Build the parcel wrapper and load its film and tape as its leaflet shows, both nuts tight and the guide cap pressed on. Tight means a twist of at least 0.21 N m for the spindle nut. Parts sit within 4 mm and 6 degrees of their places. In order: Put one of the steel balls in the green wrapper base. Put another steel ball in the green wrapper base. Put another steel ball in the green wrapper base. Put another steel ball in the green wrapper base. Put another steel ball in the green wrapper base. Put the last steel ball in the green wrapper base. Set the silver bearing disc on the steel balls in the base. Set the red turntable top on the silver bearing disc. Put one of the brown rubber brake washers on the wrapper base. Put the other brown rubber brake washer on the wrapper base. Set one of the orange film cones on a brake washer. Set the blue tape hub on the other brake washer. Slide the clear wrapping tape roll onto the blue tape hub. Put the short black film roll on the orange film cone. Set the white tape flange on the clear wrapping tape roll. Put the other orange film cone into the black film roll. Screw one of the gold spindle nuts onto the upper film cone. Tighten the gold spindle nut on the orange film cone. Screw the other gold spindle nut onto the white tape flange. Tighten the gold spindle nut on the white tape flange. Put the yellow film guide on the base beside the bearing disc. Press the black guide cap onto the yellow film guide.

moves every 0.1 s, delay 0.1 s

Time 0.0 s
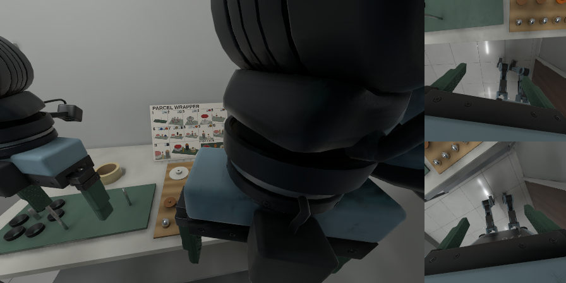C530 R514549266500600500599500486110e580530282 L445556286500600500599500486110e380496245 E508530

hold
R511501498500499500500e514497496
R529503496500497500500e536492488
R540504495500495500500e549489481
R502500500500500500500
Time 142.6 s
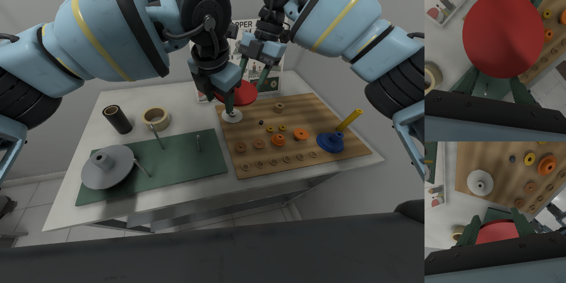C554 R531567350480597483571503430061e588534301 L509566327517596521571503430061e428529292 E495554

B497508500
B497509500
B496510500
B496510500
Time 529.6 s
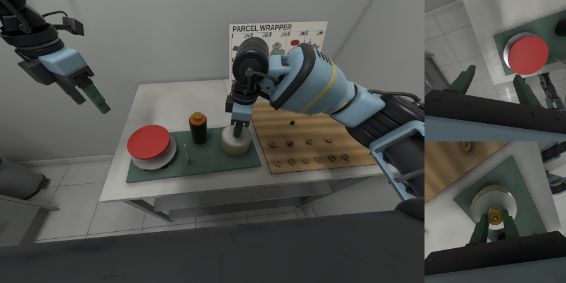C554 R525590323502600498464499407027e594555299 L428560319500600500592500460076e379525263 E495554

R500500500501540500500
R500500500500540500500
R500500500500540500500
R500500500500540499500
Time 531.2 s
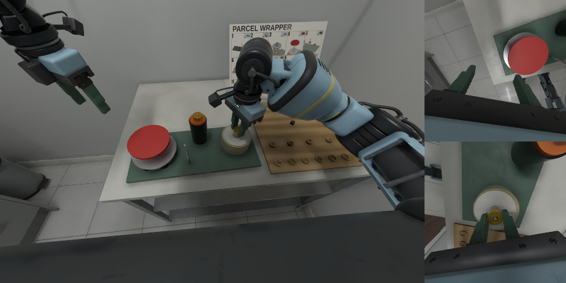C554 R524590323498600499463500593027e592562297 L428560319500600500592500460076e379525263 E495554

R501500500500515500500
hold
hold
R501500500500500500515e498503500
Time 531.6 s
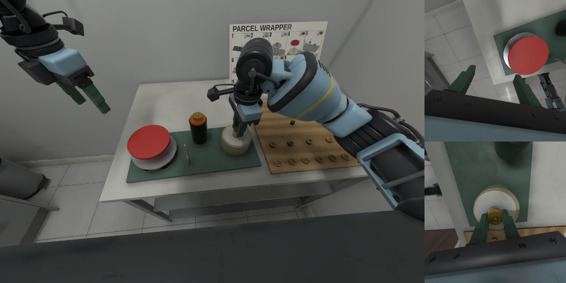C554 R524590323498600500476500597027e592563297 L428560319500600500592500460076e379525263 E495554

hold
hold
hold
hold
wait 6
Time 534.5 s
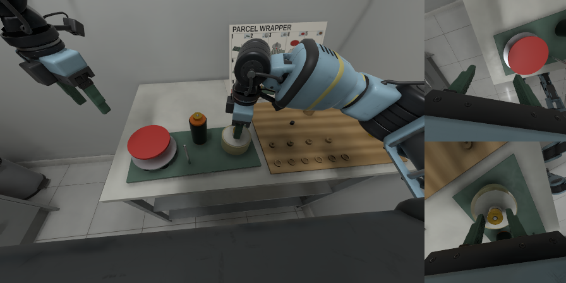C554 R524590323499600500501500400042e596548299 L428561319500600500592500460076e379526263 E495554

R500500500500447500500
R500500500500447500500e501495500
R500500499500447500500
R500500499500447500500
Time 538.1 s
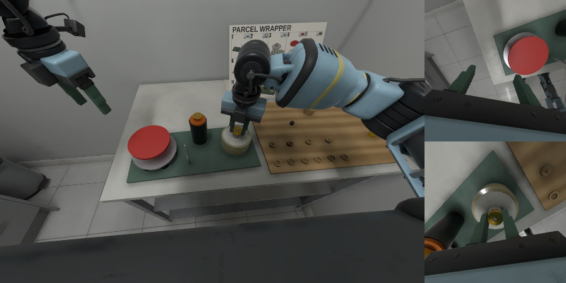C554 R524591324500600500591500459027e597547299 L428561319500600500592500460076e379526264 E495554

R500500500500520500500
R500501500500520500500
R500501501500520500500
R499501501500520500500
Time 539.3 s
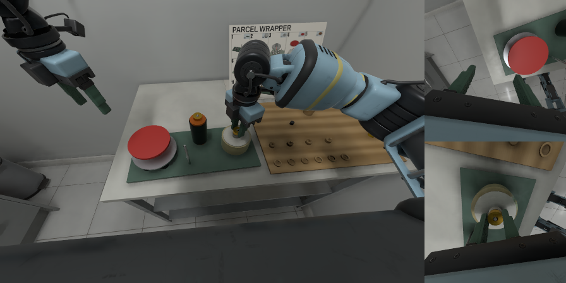C554 R525591324500600499550499413027e597548299 L428561319500600500592500460076e379526263 E495554

hold
hold
R500500500500499500490
hold
R500500500500500500500
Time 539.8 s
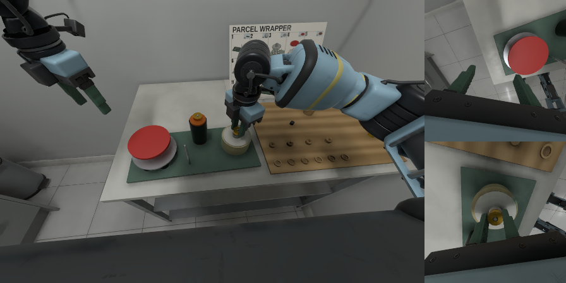C554 R525591324500600499551499414027e597548299 L428561319500600500592500460076e379526264 E495554

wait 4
R500500500500501500500
R500500500500502500500
R500500500500502500500
R500500501500502500500
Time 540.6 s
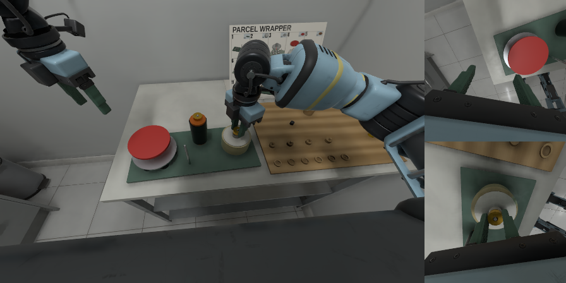C554 R525591324500600499549499413027e597548299 L428561319500600500592500460076e379526264 E495554

R500500501500503500500
R500500501500503500500
hold
hold
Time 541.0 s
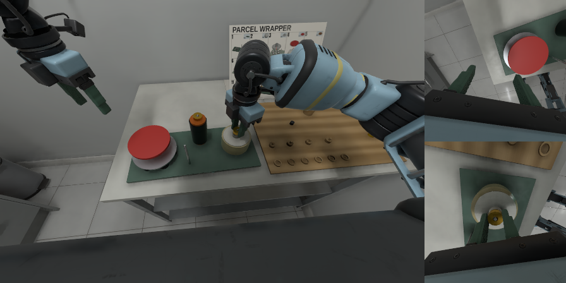C554 R524591324500600499547499411027e596548299 L428561319500600500592500460076e379526264 E495554

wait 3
R500500501500502500500
R500500501500503500500
R500500500500504500500
R500500500500504500500
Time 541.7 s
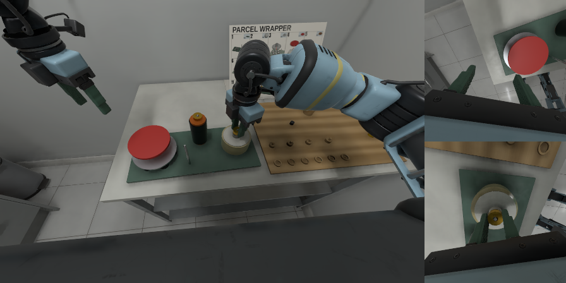C554 R525591324500600499543499410027e596548299 L428561319500600500592500460076e379526264 E495554

hold
hold
R500500500500502500500
R500500500500503500500
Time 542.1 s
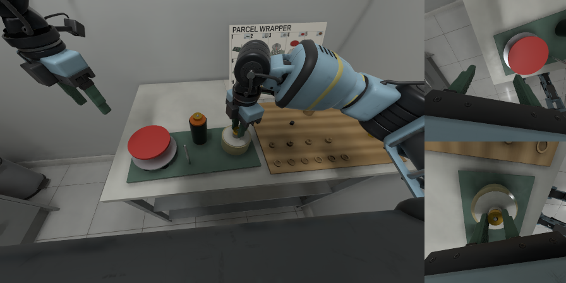C554 R525591324500600499541499409027e597548299 L428561319500600500592500460076e379526264 E495554

R500500500500503500500
R500501500500503500500
R500501500500503500500
hold
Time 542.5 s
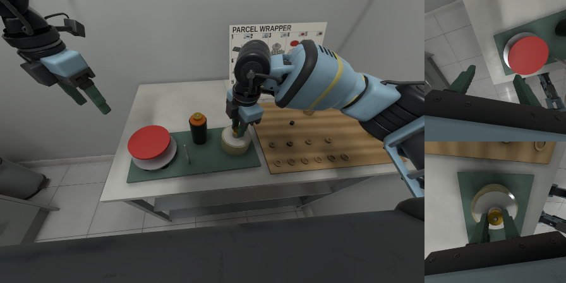C554 R525591324500600499537499407027e597548299 L428561319500600500592500460076e379526264 E495554

hold
R500501500500501500500
R500500500500503500500
R500500500500504500500
R500500500500504500500
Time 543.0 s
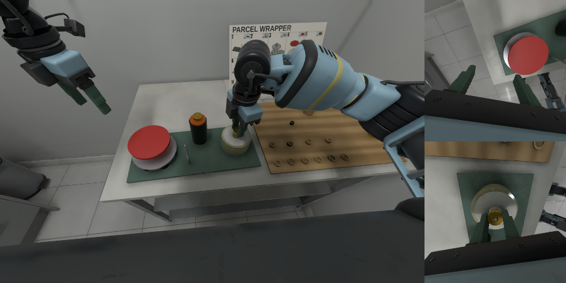C554 R525591324500600499535499406027e597548299 L428561319500600500592500460076e379526264 E495554

hold
hold
R500500500500502500500
R499501500500503500500
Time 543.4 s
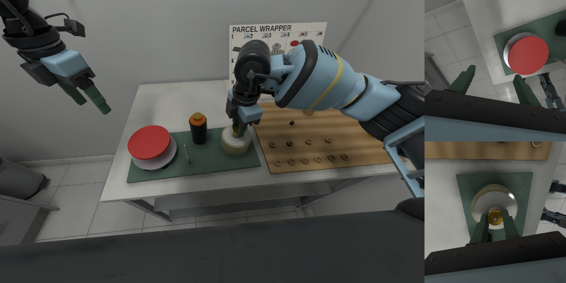C554 R525591324500600499532499405027e597548299 L428561319500600500592500460076e379526264 E495554

R499500500500503500500
R499500500500503500500
R499500500500503500500
hold
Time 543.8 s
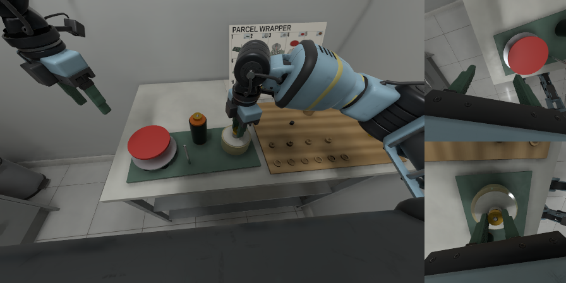C554 R524591324500600499529499404027e596548299 L428561319500600500592500460076e378526264 E495554

hold
R499500500500502500500
R500500500500503500500
R499500500500503500500
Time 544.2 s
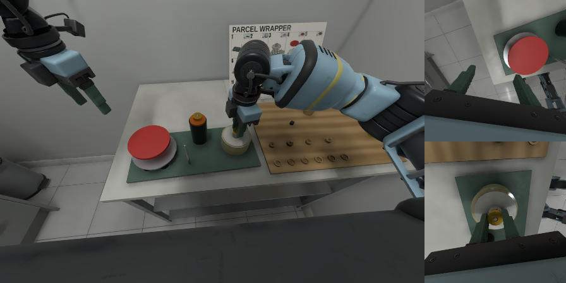C554 R524591324500600499526499404027e596548299 L428561319500600500592500460076e378526264 E495554

R499500500500503500500
R499500500500503500500
hold
hold
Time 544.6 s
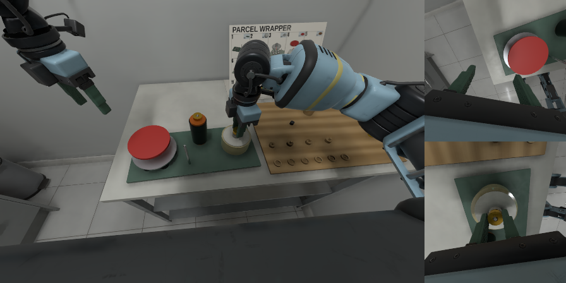C554 R524591324500600499523499403027e596548299 L428561319500600500592500460076e378526264 E495554

R500500500500502500500
R500500500500503500500
R500500500500503500500
R500500500500504500500
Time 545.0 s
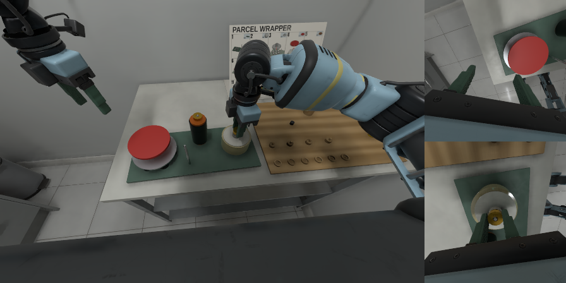C554 R525591324500600499521499402027e597548299 L428561319500600500592500460076e379526263 E495554

hold
hold
R500500500500502500500
R500500500500503500500
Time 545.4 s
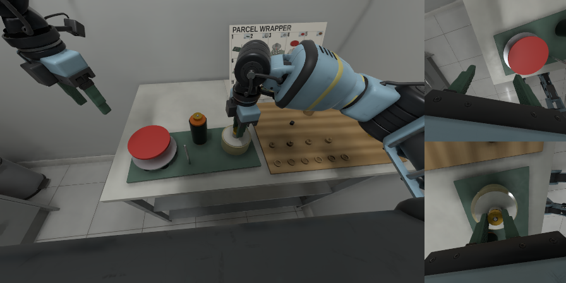C554 R525591324500600499518499402027e597548299 L428561319500600500592500460076e379526264 E495554

R500500500500504500500
R500500500500504500500
hold
hold
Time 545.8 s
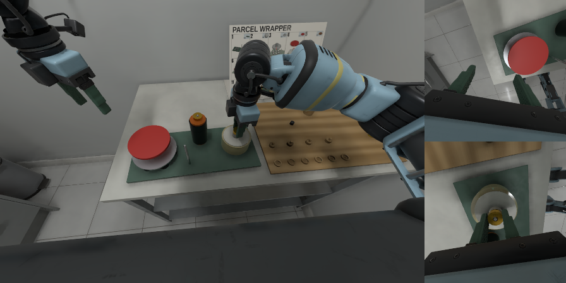C554 R525591324500600499514499401027e597548299 L428561319500600500592500460076e379526264 E495554

R500500500500502500500
hold
R500500500500502500500
R500500501500503500500
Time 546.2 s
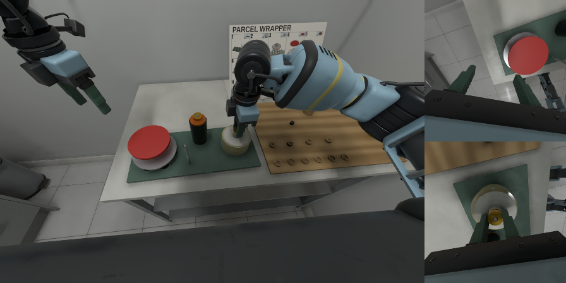C554 R525591324500600499512499401027e597548299 L428561319500600500592500460076e379526264 E495554

hold
hold
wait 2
R500500501500502500500
R500500501500503500500
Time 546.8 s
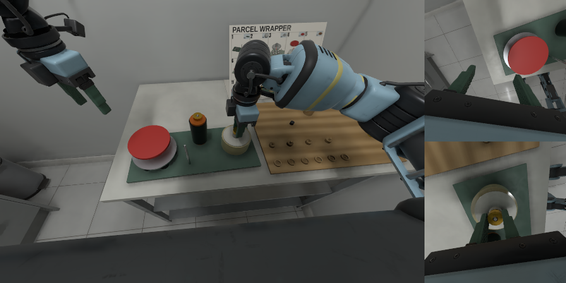C554 R525591324500600499510499401027e596549299 L428561319500600500592500460076e379526264 E495554

R500500501500503500500
hold
hold
R500500501500502500500
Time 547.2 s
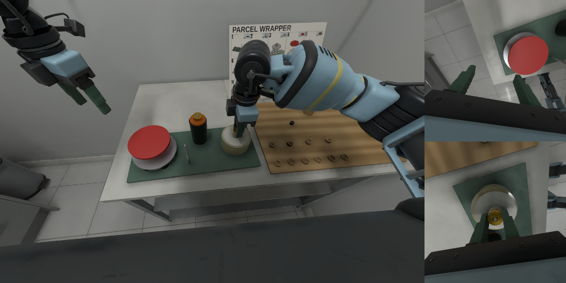C554 R525591324500600499508499400027e596549299 L428561319500600500592500460076e379526264 E495554

R500500501500503500500
R500500501500503500500
hold
R500500501500502500500
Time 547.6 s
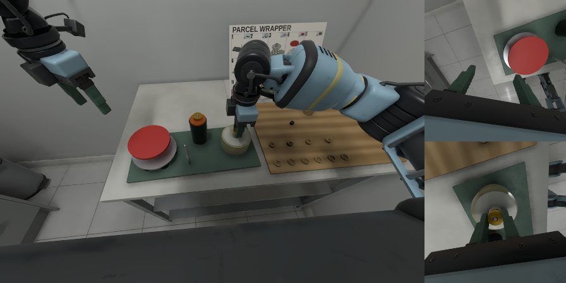C554 R525591324500600499506499400027e596549299 L428561319500600500592500460076e379526264 E495554

hold
hold
R500500501500502500500
hold
